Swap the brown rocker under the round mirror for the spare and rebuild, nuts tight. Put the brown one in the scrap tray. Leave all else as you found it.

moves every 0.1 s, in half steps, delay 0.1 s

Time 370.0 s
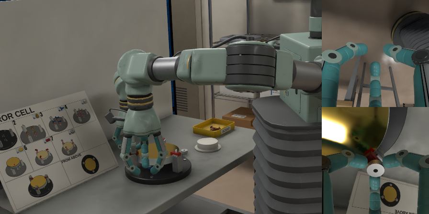C516 R466640616500600500420500440029t500477632i519511632m480510632e519580664 L480610510500600500499500600029t500523646i520489647m481489647e536544466

hold
Rm500501500
R504496501500492500500t500499501
R504498501500454500500
R502498501500408500500
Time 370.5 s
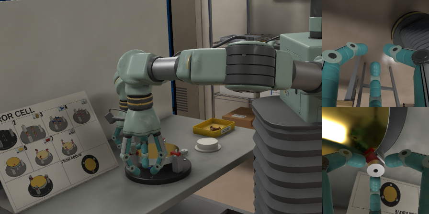C516 R466640616500600500421500438033t500475632i521512632m479512633e518580664 L480610510500600500499500600029t500523646i520489647m481489647e536544466

R502498501500372500500
R501498502499358502500
R501498502499354502500
R501498502499352502500
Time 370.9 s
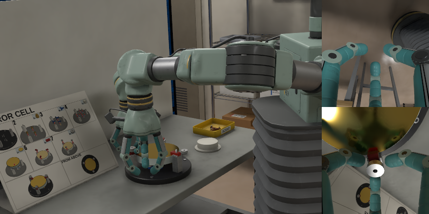C516 R466641616500600500477500403033t500475633i521512632m479512633e518576664 L480610510500600500499500600029t500523646i520489647m481489647e536544466

R504498501500350500500
R504496499500350500500
R504498499500350500500
R502498499500350500500
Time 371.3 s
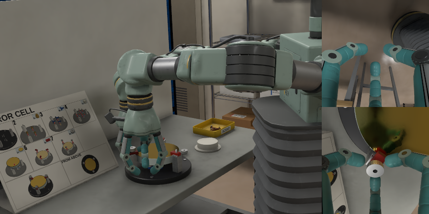C516 R466641616500600500557500418033t500475633i521512632m479512633e518572664 L480610510500600500499500600029t500523646i520489647m481489647e536544466

R502498501499350502500
R501496502499352502500
R501496502499352502500
R503496503500352500500
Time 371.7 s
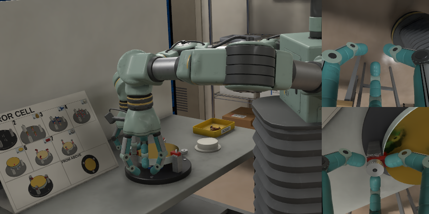C516 R465641616500600500599500487033t500475633i521512632m479512633e518569663 L480610510500600500499500600029t500523646i520489647m481489647e536544466

R504496501502350501500
R502496499502350501500
R504498499500350500500
R504498499500350500500
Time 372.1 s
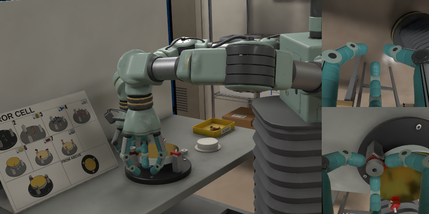C516 R466641616500600500576500565033t500475633i521512632m479512633e517565662 L480610510500600500499500600029t500523646i520489647m481489647e536544466

R504496501500350500500
R504496499500350500500
R504496501500352500500
R504496501500352500500
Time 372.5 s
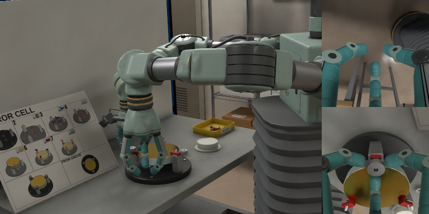C516 R466640616500600500503500600033t500475633i521512632m479512633e517563662 L480610510500600500499500600029t500523646i520489647m481489647e536544466

R504498501500352500500
R504498501500350500500
R502498501500350500500
R504496501500356500500t500505500i497498500m504498500
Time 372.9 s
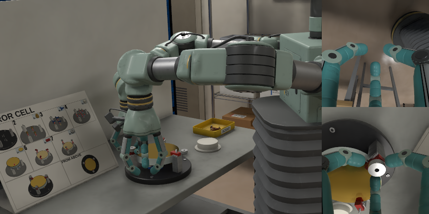C516 R466640616500600500428500569033t500475633i521512632m479512633e517561661 L480610510500600500499500600029t500523646i520489647m481489647e536544466

R502496501500384500500t500506500i496498500
R504496501500418500500i496498500m504498500
R502496501500454500500t500504500i496498500m504498500
Rt500503500i496498500m501500500
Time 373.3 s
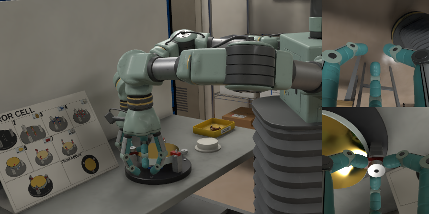C516 R466640616500600500401500514025t500480633i518510632m482510633e517560661 L480610510500600500499500600029t500523646i520489647m481489647e536544466

Rt500503500i500499500m500501500
R504498501t500501500i501500500
Rt500501498i496498498m506497497
Rt500504496i492496495m509495494
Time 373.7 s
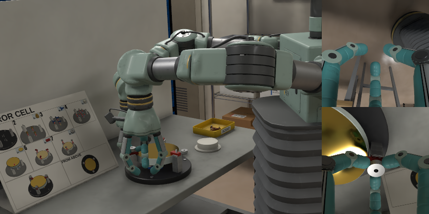C516 R466640616500600500400500508023t500482633i517510633m482510633e517560661 L480610510500600500499500600029t500523646i520489647m481489647e536544466

R502498501500526500500t500505496i490494494m511493494
R502496501500570500500t500505497m510494494
R504496501500612500500t500505497i490495494
R504496501500636500500t500506497
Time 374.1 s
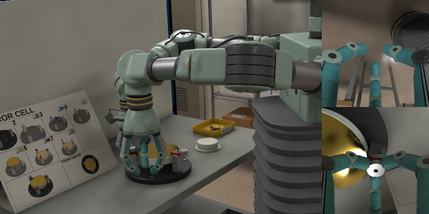C516 R466640616500600500407500536020t500483632i516508632m483509632e517560661 L480610510500600500499500600029t500523646i520489647m481489647e536544466

R504496501498646499500t500506496i489495493m511494493
R503496503498650499500t500507495i488494492m512493492
R503496503500650500500t500508495i487494491m513492491
R503496503500650500500i486494491
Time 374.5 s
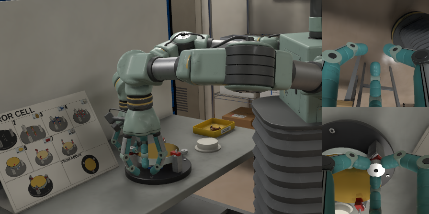C516 R465640616500600500463500593019t500483632i516508632m484509632e517562662 L480610510500600500499500600029t500523646i520489647m481489647e536544466

R504496501500650500500e498524499
R506496502499650502500
R506496502500650500500
R506496502500650500500
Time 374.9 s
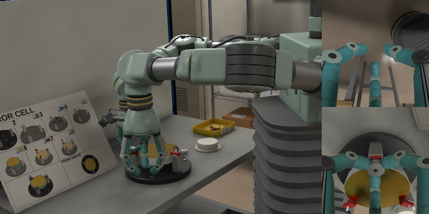C516 R465640616500600500544500590019t500483632i516508632m484508632e517565663 L480610510500600500499500600029t500523646i520489647m481489647e536543466

R506496502500650500500
R506496500500650500500
R506496500500650500500
R506496500500650500500
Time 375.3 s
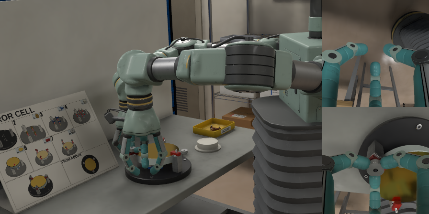C516 R465641616500600500596500527019t500483632i516508632m484508632e517567663 L480610510500600500499500600029t500523646i520489647m481489647e536543466

R506496500500650500500
R506496500500648500500
R506496502500648500500
R504496501500648500500
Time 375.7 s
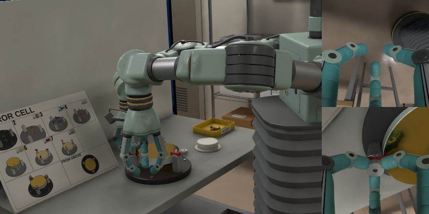C516 R465641616500600500585500447019t500482632i515508632m484508632e518570664 L480610510500600500499500600029t500523646i520489647m481489647e536543466

R504496501500650500500
R504496499500650500500
R504496499500650500500
R504496499500650500500
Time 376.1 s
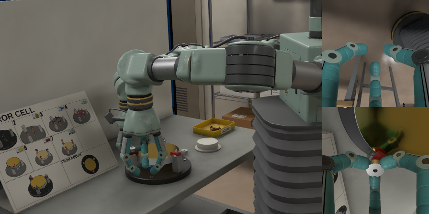C516 R465641616500600500517500401019t500483632i515508632m484509632e518574664 L480610510500600500499500600029t500523646i520489647m481489647e536543466

R504496499500650500500
R504496499500650500500i486496492m511491492
R504494501499632502500
R504494501499600502500i485501492m510488492
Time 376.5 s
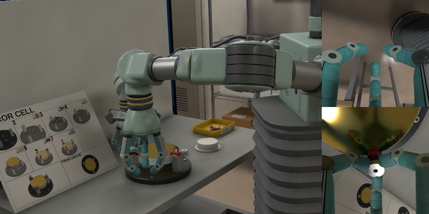C516 R466641616500600500440500420019t500483632i517504631m486512632e518578664 L480610510500600500499500600029t500523646i520489647m481489647e536543466

R502494501500564500500i484502492m509486491
hold
R501496502500514500500m508484491
hold
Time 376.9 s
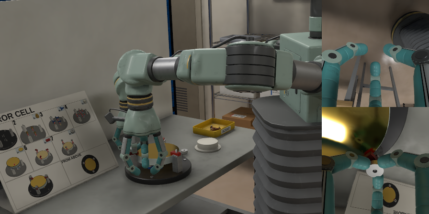C516 R466641616500600500420501439018t500483632i515504631m486513632e518579664 L480610510500600500499500600029t500523646i520489647m481489647e536543466

Ri486503493m507483491
hold
Rt500506496i490500495m508488493
Rt500502499i496501499m502495498
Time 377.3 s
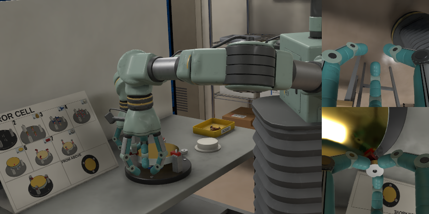C516 R466640616500600500420500440019t500482632i516504631m486513632e518579664 L480610510500600500499500600029t500523646i520489647m481489647e536543466

Rt500499500i501500500m500501500
Rt500498500i502501500m498501500
Rt500497500i502502500m497501500
Rt500496500i502503500m496501500
Rt500494500i506507500m493501500
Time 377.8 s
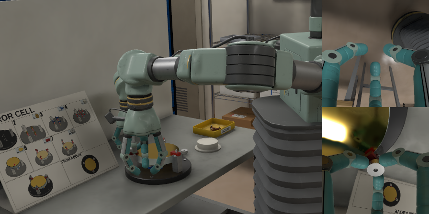C516 R466640616500600500420500440026t500479632i519505632m483515633e518579664 L480610510500600500499500600029t500523646i520489647m481489647e536543466

Ri506508500m495499500
Ri503507500m496498500
Ri500503500
R504494501500496500500i499501501
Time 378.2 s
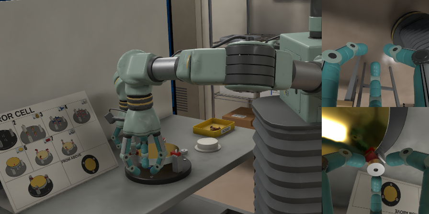C516 R465640616500600500420500440036t500475632i523513632m478514633e518579664 L480610510500600500499500600029t500523646i520489647m481489647e536543466

R504478501500474500500
R507460506500446500500
R521450529500414500500
R538450561500392500500
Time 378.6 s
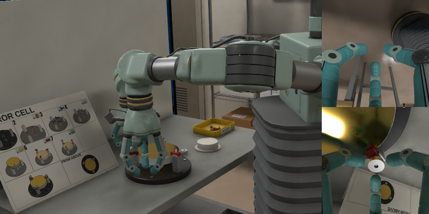C516 R466636617500600500436500423035t500474632i523513633m478513633e519575665 L480610510500600500499500600029t500523646i520489647m481489647e536543466

R562468600500380500500
R580484626498374499500
R588494639498372499500
R590496641501372498500
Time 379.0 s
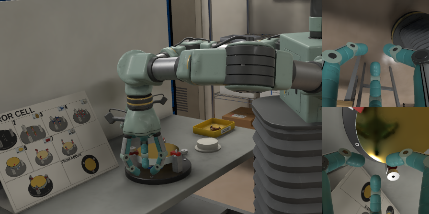C516 R477632635499600500500500400035t500474632i523513633m478513633e529569684 L480610510500600500499500600029t500523646i520489647m481489647e536543466

R587496642501372498500
R587504638501372498500
R576530623500370500500
R565562598500370500500
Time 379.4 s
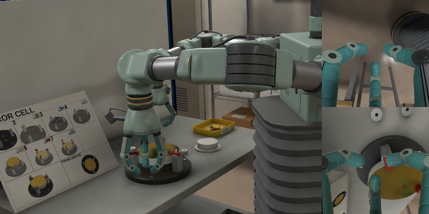C516 R490633658500600499566500425035t500474632i523513633m478513633e546566702 L480610510500600500499500600029t500523646i520489647m481489647e536544466

R543584561500370500500
R523592530502374501500
R508582509502384501500
R504568501502402501500
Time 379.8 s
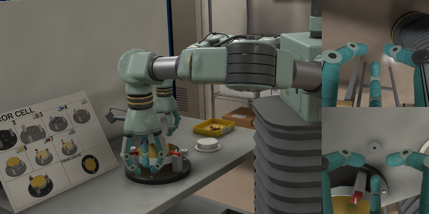C516 R496647665500600500599500485035t500474632i523513633m478513633e551571706 L480610510500600500499500600029t500523646i520489647m481489647e536544466

R505542497500436500500
hold
R504504499499488502500
hold
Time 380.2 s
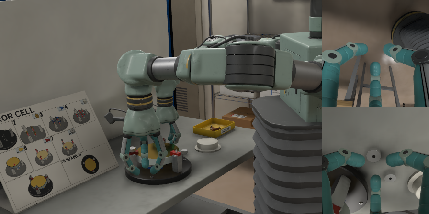C516 R496653665500600500599500514035t500474632i523513633m478513633e550572705 L480610510500600500499500600029t500523646i520489647m481489647e536544466

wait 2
R501496498
hold
R499496498
hold
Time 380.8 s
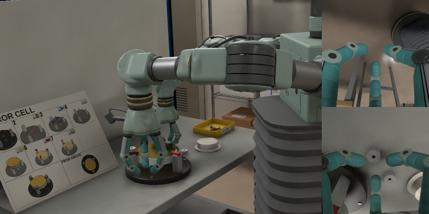C516 R496653665500600500599500514035t500474632i523513633m478513633e551572705 L480610510500600500499500600029t500523646i520489647m481489647e536544466

hold
R501496498
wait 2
R503508497
R501520496
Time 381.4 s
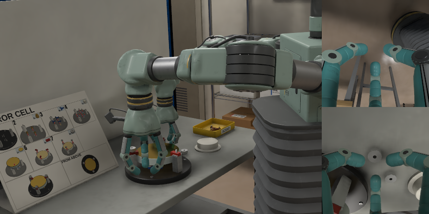C516 R495653665500600500599500514035t500474632i523513633m478513633e550572705 L480610510500600500499500600029t500523646i520489647m481489647e536544466

R501532496
R497534497
R499532498
R499528498
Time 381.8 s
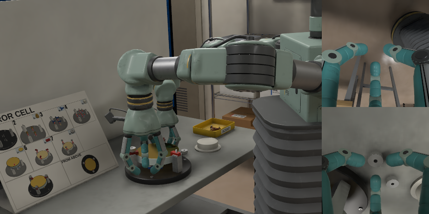C516 R495658665500600500599500514035t500474632i523513633m478513633e549575704 L480610510500600500499500600029t500523646i520489647m481489647e536544466

hold
R502508499
hold
Rt500504501i496498500m504497500
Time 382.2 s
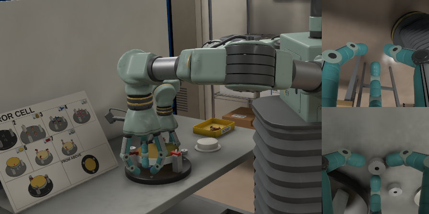C516 R495661665500600500599500514035t500474632i523513633m478513633e548577704 L480610510500600500499500600029t500523646i520489647m481489647e536544466

R502498499t500505501i495497500
Rm504497500
Rt500503500i495497500m504497500
R502498499t500503500i495497500m504497500
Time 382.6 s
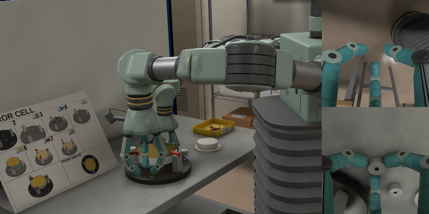C516 R495661665500600500599500514026t500479633i518510633m482511633e548577704 L480610510500600500499500600029t500523646i520489647m481489647e536544466

Rt500503500i498499500m505497500
Rt500504499i500500499m500501499
Rt500501499i496498498m503499498
Rt500502497i492496495m506497495
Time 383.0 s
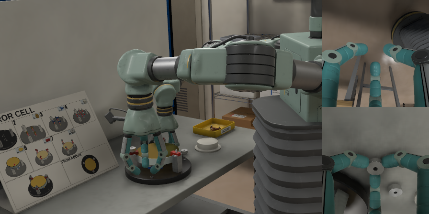C516 R495661665500600500599500514022t500482633i517510633m483510633e548577704 L480610510500600500499500600029t500523646i520489647m481489647e536544466

Rt500504496i489494493m510494494
Ri491495495m509495495
hold
Rm508497496
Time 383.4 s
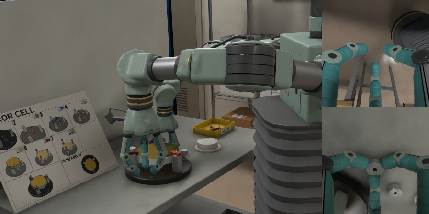C516 R495662665500600500599500514020t500481632i515508632m484508632e548577704 L480610510500600500499500600029t500523646i520489647m481489647e536544466

hold
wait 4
R504498501
hold
hold
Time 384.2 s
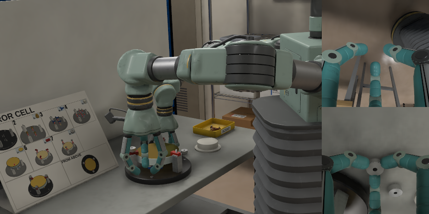C516 R495662665500600500599500514020t500481632i515508633m484508632e549577704 L480610510500600500499500600029t500523646i520489647m481489647e536544466

hold
hold
R502480499500472500500
R502464499500442500500
R502446501500406500500
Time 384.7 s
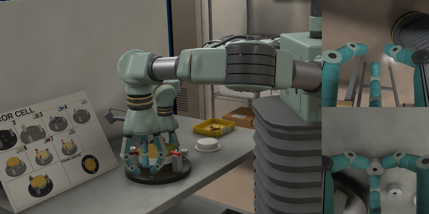C516 R495661665500600500598500521020t500481632i515508633m484508632e549576704 L480610510500600500499500600029t500523646i520489647m481489647e536544466

R504438501500382500500
R502434501502368501500
R500434500500364500500e495448496 Le494504505
R499434498500362500500
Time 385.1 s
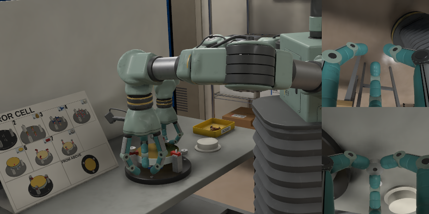C516 R495651665500600500566500575020t500481632i515508633m484508632e549568705 L480610510500600500499500600029t500523646i520489647m481489647e536544466

R498432493500362500500
R497436482500360500500
R495440474502360501500
R494444465500360500500
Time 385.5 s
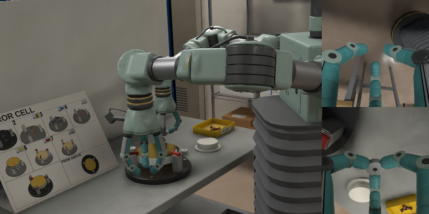C516 R494640663500600500485500599020t500481632i515508633m484508632e549561704 L480610510500600500499500600029t500523646i520489647m481489647e536544466

R495448459500360500500
R493454452500360500500
R495462446500362500500
R494468442500362500500
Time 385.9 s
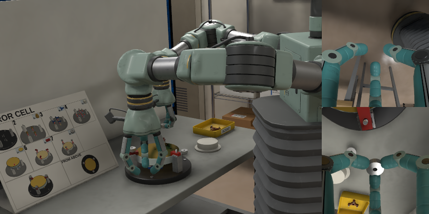C516 R493633657500600500426500567020t500481632i515508633m484508632e545555700 L480610510500600500499500600029t500523646i520489647m481489647e536544466

R493474440500364500500
R492482441500376500500
R495492446500396500500
R496502463500430500500
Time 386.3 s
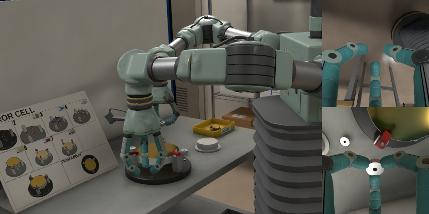C516 R491630648500600500400500499020t500481632i515508633m484508632e540551694 L480610510500600500499500600029t500523646i520489647m481489647e536544466

R499510481
R502514494
R504512501
R504508501t500504498i491495494m508496495
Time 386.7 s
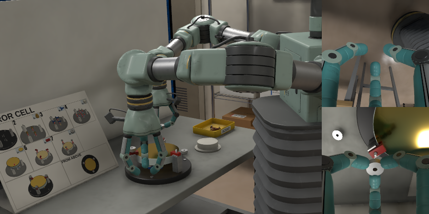C516 R491632644500600500403500477020t500481632i515508633m484508632e538551693 L480610510500600500499500600029t500523646i520489647m481489647e536544466

hold
hold
hold
hold
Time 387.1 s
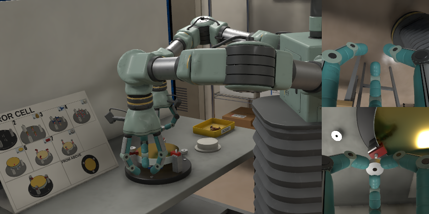C516 R491633644500600500403500477020t500481632i515508632m484508632e538552693 L480610510500600500499500600029t500523646i520489647m481489647e536544466

R500502500500512500500
R500510500500524500500e493504494
R498516499502536501500
R500518500502538501500
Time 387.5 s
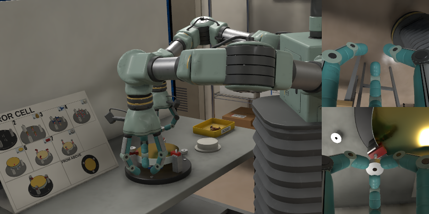C516 R491634644501600500401501487020t500481632i515508632m484508632e537552692 L480610510500600500499500600029t500523646i520489647m481489647e536544466

R501514498499528502500
R502510499
hold
hold
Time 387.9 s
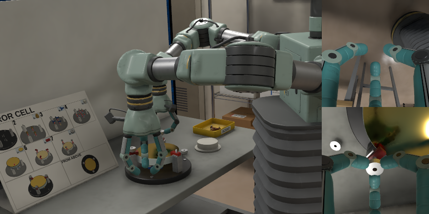C516 R490637644500600500400500499020t500481632i515508632m484508632e537554692 L480610510500600500499500600029t500523646i520489647m481489647e536544466

R502498501
R502498501
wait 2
R502498499
R502500499
hold
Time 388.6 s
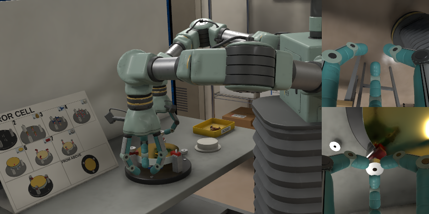C516 R490637644500600500400500499020t500481632i515508632m484508632e537554692 L480610510500600500499500600029t500523646i520489647m481489647e536544466

R502500499
R502502501
hold
R504504501
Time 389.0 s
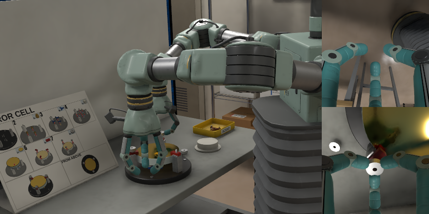C516 R490638644500600500400500499020t500481632i515508632m484508632e537555692 L480610510500600500499500600029t500523646i520489647m481489647e536544466

R504504501
R504506501
R504506501
R502504499
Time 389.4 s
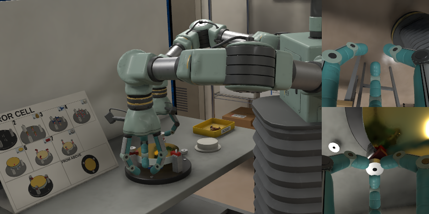C516 R490639644500600500400500499020t500481632i515508632m484508632e537555692 L480610510500600500499500600029t500523646i520489647m481489647e536544466

hold
hold
R502498501500546500500
R502498501500594500500
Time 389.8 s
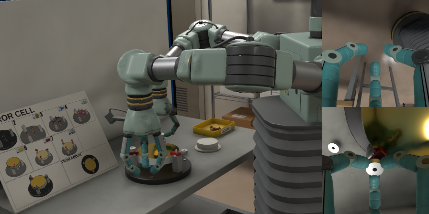C516 R490639644500600500400500503019t500481632i515508632m484508632e537556692 L480610510500600500499500600029t500523646i520489647m481489647e536544466

R502500501500632500500
R502500499500644500500
R502498499500648500500
R502498499500650500500
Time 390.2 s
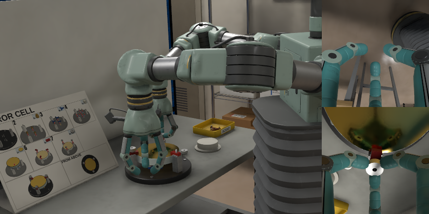C516 R490639644500600500429500571019t500481632i515508632m484508632e537558693 L480610510500600500499500600029t500523646i520489647m481489647e536544466

R502498499500650500500
R502498499500650500500
R502498499500650500500
R502498499500650500500
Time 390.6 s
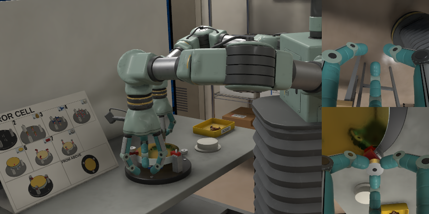C516 R490639644500600500506500600020t500481632i515508632m484508632e537562694 L480610510500600500499500600029t500523646i520489647m481489647e536544466

R502500499500650500500
R502500499500648500500
R502500499502648501500
R502498499502648501500
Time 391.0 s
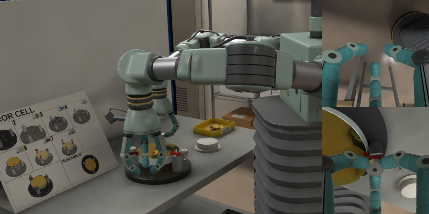C516 R491639644500600500578500563019t500481632i515508632m484508632e538566695 L480610510500600500499500600029t500523646i520489647m481489647e536544466

R502498499500650500500e497520497
R502498499500650500500
R500498500500650500500
R500498500500650500500
